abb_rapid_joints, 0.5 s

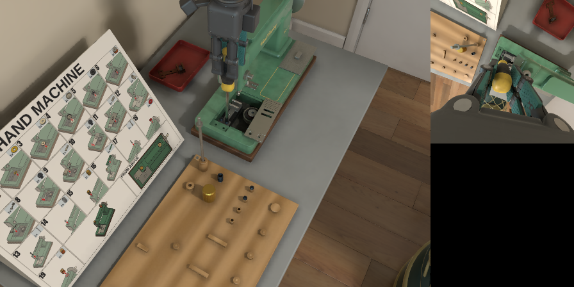R joints 124 9 48 69 137 74 44, 888 12 231, 0 2 -100, -8 -100 -2, 27. Torso joints 528. Base. Camera 727 605 840, 17 -54 -82, -96 -29 -1
MoveAbsJ [123.6,9.1,47.9,68.7,136.5,74.4,44.5], vmax, fine, tool0;
g_MoveTo 27.5;
Set_torso [528.1];
Set_base [0.0,0.0,0.0];

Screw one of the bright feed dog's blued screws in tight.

MoveAbsJ [126.8,6.0,40.8,68.8,143.9,71.5,85.0], vmax, fine, tool0;
g_MoveTo 0.0;
